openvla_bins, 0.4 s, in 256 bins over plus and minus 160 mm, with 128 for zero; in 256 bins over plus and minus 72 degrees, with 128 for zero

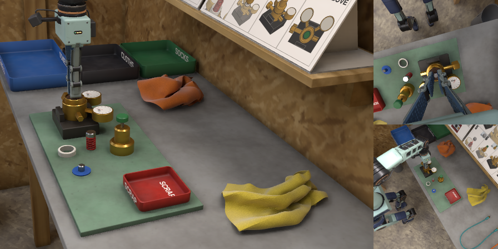R -273 -89 1240, -7 89 44, -44 -43 79, 13. Camera 609, 7 -89 -44

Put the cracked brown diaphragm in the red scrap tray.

128 122 125 128 128 128 15
